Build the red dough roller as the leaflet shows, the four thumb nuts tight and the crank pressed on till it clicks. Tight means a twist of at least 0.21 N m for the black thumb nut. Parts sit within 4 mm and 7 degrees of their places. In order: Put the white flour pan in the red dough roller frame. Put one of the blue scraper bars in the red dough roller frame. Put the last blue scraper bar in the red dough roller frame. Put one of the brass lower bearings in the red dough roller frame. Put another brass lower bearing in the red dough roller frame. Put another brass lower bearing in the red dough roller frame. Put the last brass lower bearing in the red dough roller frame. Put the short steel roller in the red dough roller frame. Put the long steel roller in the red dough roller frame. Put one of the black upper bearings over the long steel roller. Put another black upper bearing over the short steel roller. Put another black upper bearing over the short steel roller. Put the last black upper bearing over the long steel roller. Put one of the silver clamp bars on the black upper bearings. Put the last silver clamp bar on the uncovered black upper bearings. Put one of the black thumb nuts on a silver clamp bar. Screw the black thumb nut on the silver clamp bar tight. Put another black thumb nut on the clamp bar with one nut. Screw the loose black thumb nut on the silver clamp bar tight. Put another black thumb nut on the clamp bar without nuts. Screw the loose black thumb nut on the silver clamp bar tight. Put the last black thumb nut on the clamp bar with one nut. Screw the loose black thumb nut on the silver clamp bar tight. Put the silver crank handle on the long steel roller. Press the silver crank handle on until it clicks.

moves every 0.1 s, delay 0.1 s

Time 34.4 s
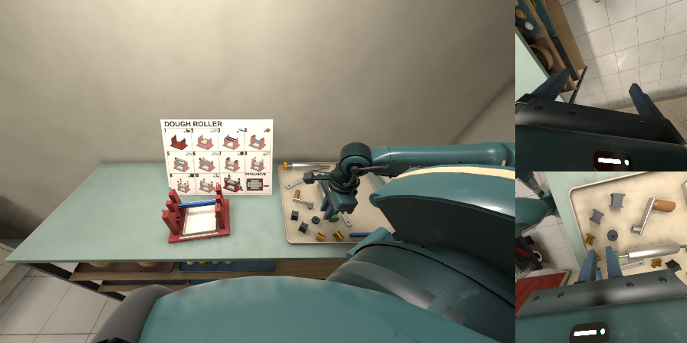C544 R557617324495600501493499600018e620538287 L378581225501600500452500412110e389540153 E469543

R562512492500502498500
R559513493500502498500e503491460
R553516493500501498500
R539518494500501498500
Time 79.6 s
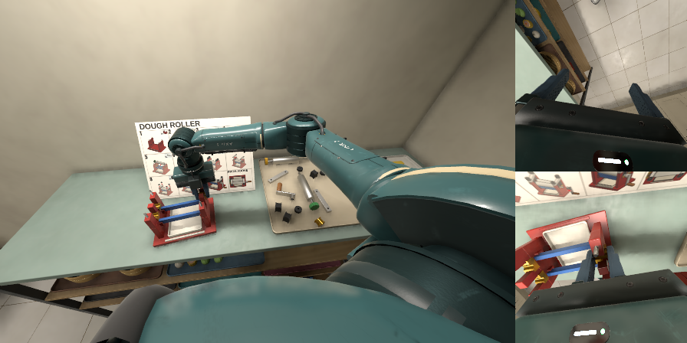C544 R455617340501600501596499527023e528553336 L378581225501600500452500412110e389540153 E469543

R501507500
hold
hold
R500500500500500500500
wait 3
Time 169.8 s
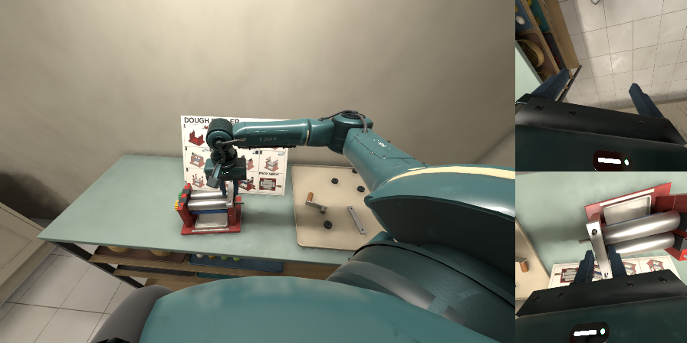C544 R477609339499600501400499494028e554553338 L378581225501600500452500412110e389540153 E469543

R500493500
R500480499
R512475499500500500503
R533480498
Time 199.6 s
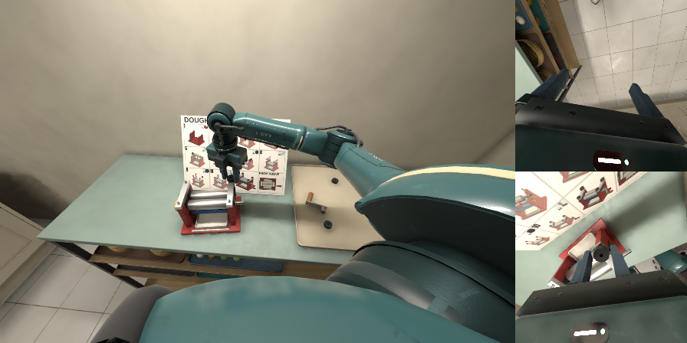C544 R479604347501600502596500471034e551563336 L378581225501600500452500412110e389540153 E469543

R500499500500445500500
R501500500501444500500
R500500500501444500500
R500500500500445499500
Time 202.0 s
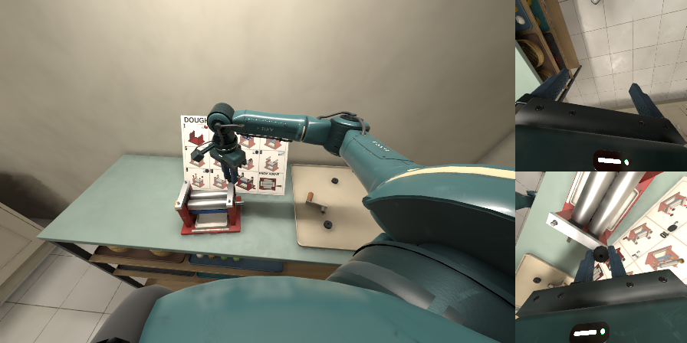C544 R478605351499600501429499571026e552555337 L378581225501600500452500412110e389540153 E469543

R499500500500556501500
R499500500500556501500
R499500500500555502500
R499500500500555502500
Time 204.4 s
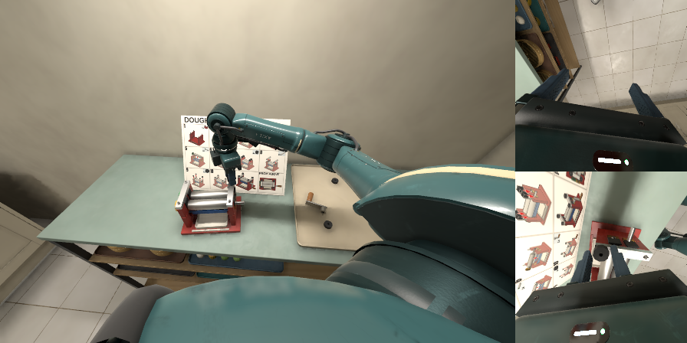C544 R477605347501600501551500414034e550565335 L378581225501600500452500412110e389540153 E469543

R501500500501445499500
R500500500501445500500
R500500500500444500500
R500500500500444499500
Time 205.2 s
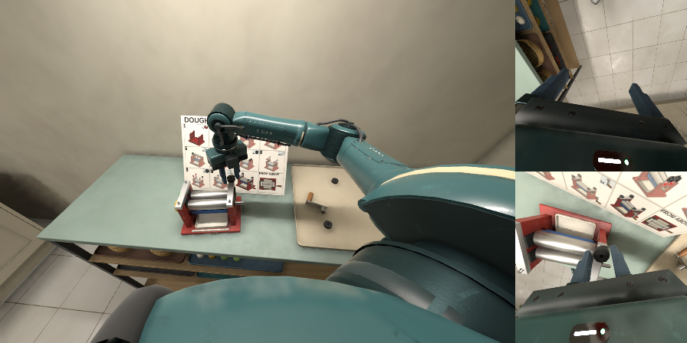C544 R480605349500600502580499560034e551559337 L378581225501600500452500412110e389540153 E469543

R500500500500444500500
R500500500501444500500
R500500500501445499500
R500500500500445499500
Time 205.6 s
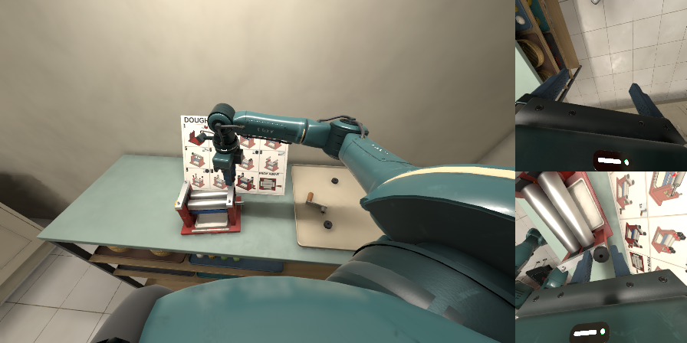C544 R479605350498600502508498600034e552557337 L378581225501600500452500412110e389540153 E469543

R500500500500445500500
R500500500500445500500
R500500500500445499500
R500500500500445499500
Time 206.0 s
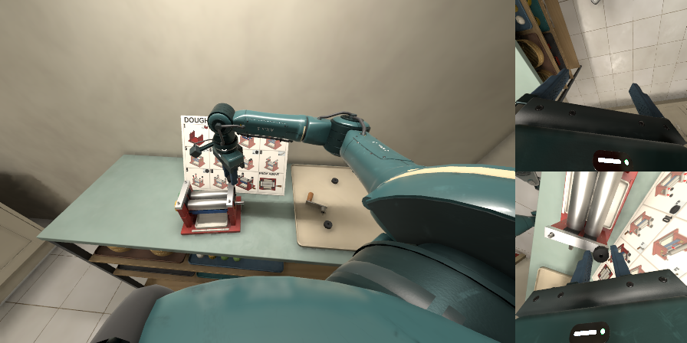C544 R478605351498600501432498573034e552555337 L378581225501600500452500412110e389540153 E469543

R500499499500445500500
R501499499500445500500
R501500500501449500466
R500500500500469500500
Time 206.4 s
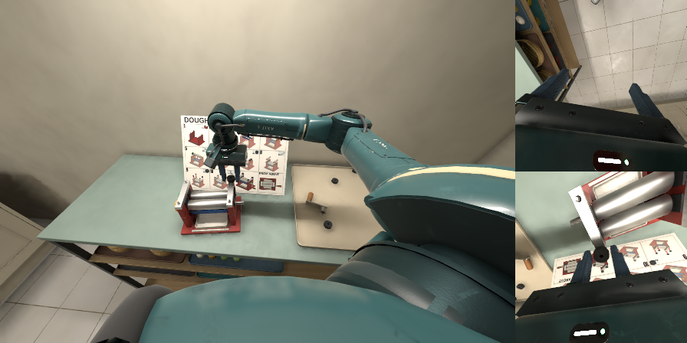C544 R476605350499600500400499499034e553553338 L378581225501600500452500412110e389540153 E469543

R500500500500494500500
R500500500500523500500
R499500500500545500500
R500500500500554500500
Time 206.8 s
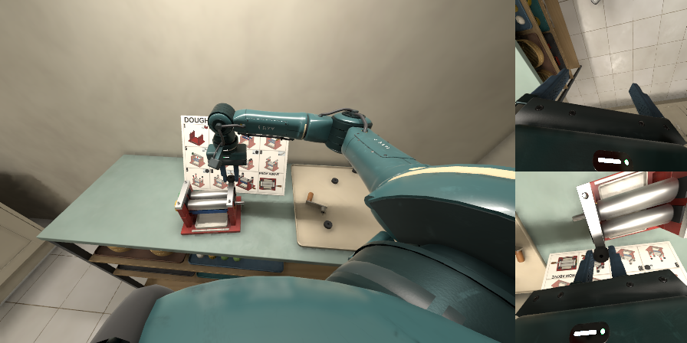C544 R476605350498600500400498496027e553553338 L378581225501600500452500412110e389540153 E469543

R500500500499555501500
R500500500499555501500
R500500500500555501500
R500500500500556501500
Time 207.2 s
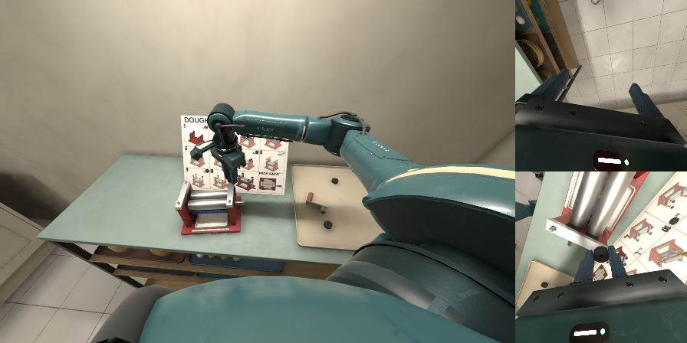C544 R478605351498600501437498578027e552555337 L378581225501600500452500412110e389540153 E469543

R501500500500556501500
R501500500500555501500
R501500500500555500500
R501500500500555500500
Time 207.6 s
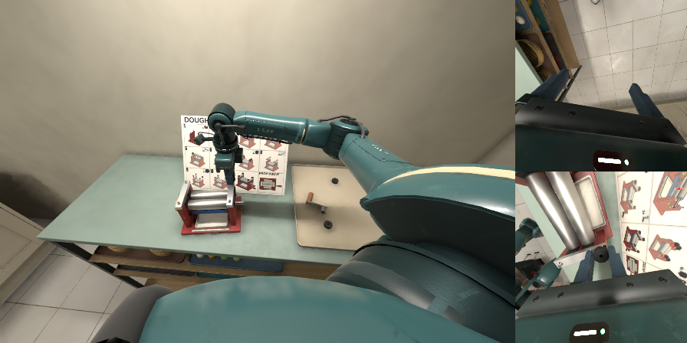C544 R479605350498600502506498600027e552557337 L378581225501600500452500412110e389540153 E469543

R501500499500555500500
R501500499500555501500
R500500499500556501500
R500501499499556501500
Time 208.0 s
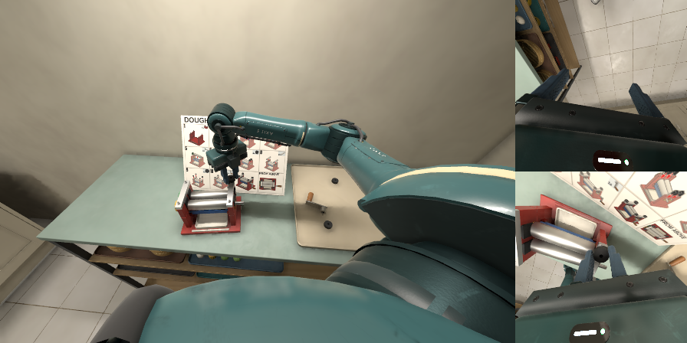C544 R480605349499600503578499563027e552559336 L378581225501600500452500412110e389540153 E469543

R500501499499555501500
R500501499499555501500
R500501499499555501500
R500500499499555501500
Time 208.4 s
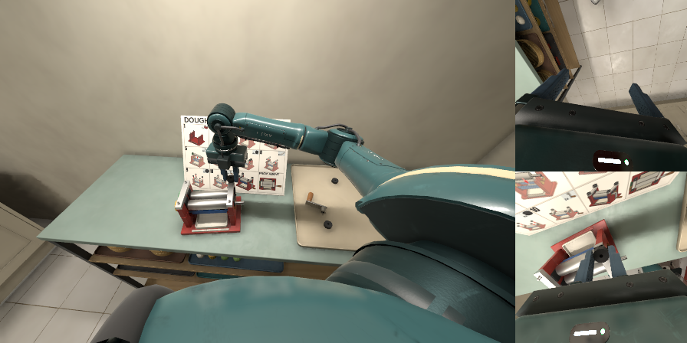C544 R479605347501600502596500474027e551562336 L378581225501600500452500412110e389540153 E469543

R500500499499555501500
R500500499499556501500e500505498
R500500499500552501500
R500500500500532501500
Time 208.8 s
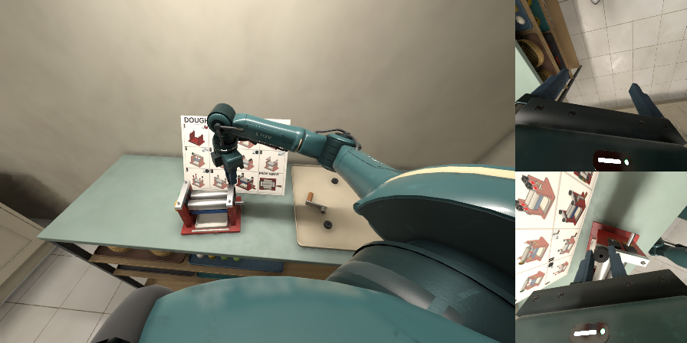C544 R478605347501600501554500416027e550565335 L378581225501600500452500412110e389540153 E469543

hold
hold
hold
R499500500500499500514
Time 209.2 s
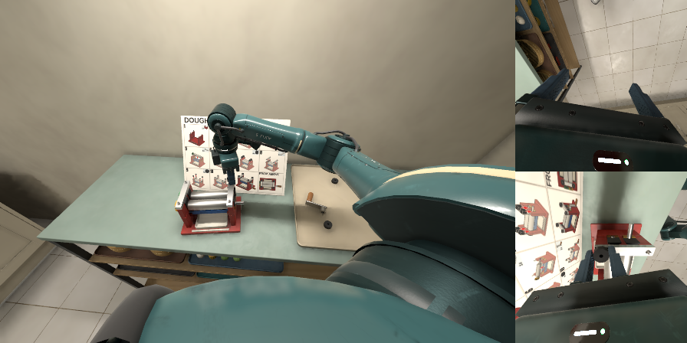C544 R477605347501600500528500404027e550566334 L378581225501600500452500412110e389540153 E469543

R499501500500495500508
R500500500501476500500
R500500500501455500500
R500500500500446500500
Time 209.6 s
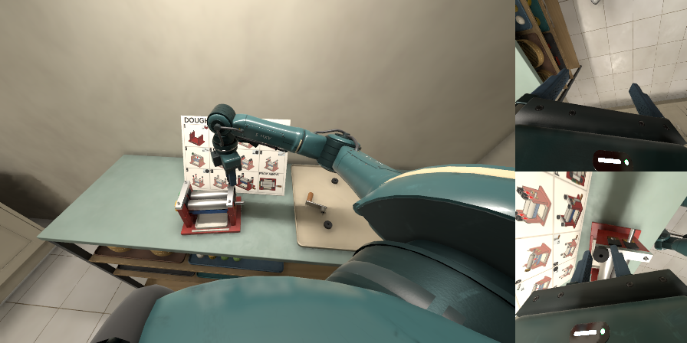C544 R477605347501600501552500414035e550565335 L378581225501600500452500412110e389540153 E469543

R500500500500445500500
R500500500500445500500
R500500500500445499500
R500499500501445499500
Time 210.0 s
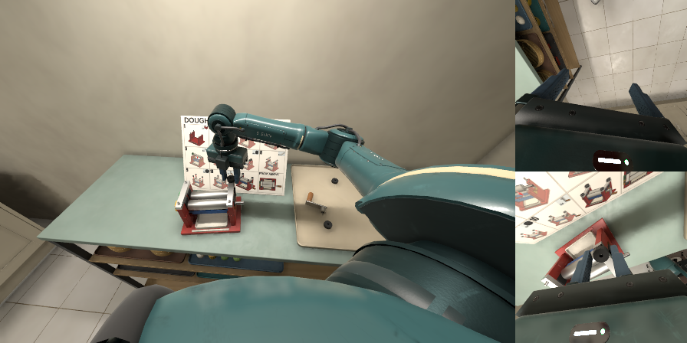C544 R479605347500600501598500481035e551562336 L378581225501600500452500412110e389540153 E469543

R499500500501445500500
R500500500500444500500
R500500500500445499500
R500500500500445499500
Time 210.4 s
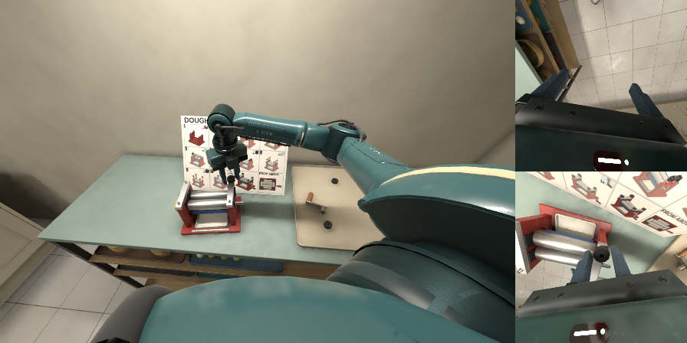C544 R480605349499600502580499560035e552559336 L378581225501600500452500412110e389540153 E469543

R500500500500445500500
R500500500500445500500
R500500500500444500500
R500500500500444500500
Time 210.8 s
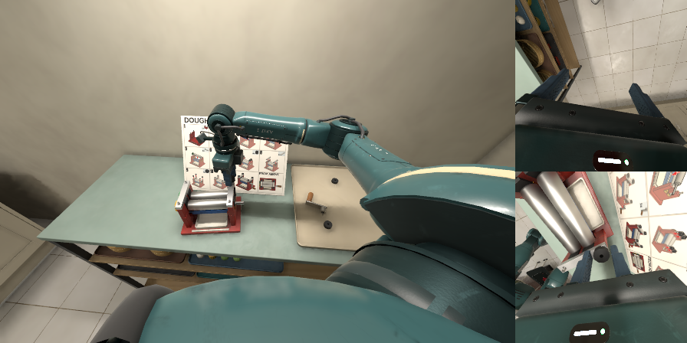C544 R479605350499600502509499600035e552557337 L378581225501600500452500412110e389540153 E469543

R500500500501445499500
R500500500501445499500
R500500500500445500500
R500500500500445500500
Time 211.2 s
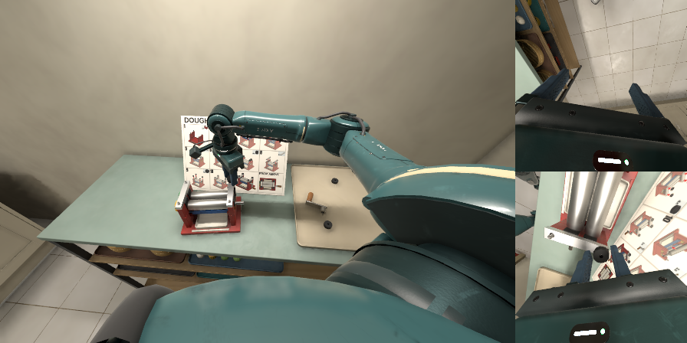C544 R478605351498600501432498573035e552555338 L378581225501600500452500412110e389540153 E469543

R500499500500445499500
R500500500500444499500
R500500500500448499466
R500500500500469500500
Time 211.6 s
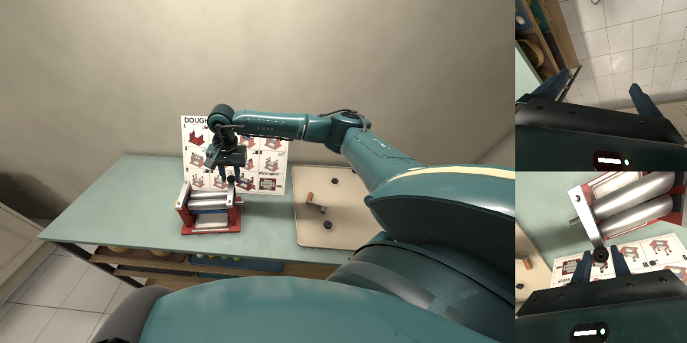C544 R476605350499600500400499508035e552553338 L378581225501600500452500412110e389540153 E469543

R500500500500495500500
R500500500500523500500
R500500500500544501500
R500500500500554501500
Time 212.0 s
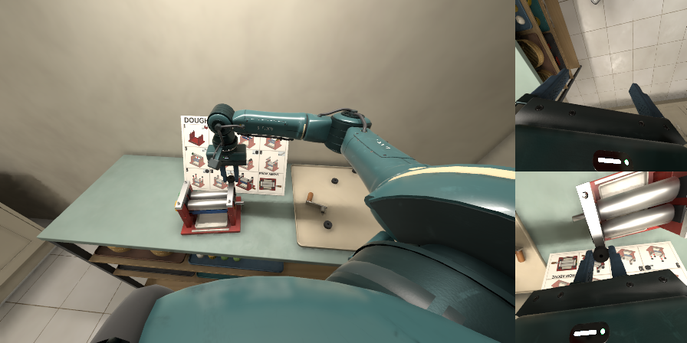C544 R476605350499600500400499506027e552553338 L378581225501600500452500412110e389540153 E469543

R500500501500556501500
R500500501500555501500
R500500500500555501500
R500501501500556501500
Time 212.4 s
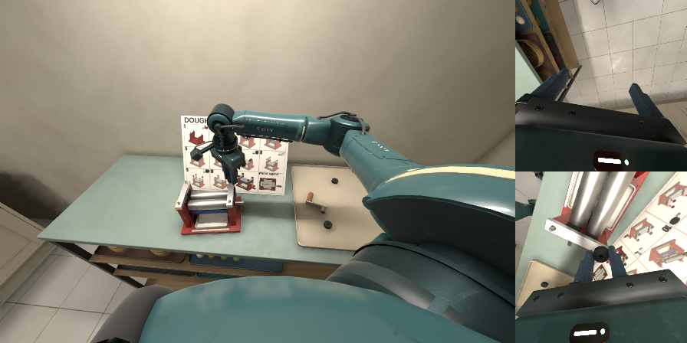C544 R478605351499600501437499578027e552555338 L378581225501600500452500412110e389540153 E469543

R500501501500556501500
R500501500500555501500
R500500500500555501500
R500500500500555501500
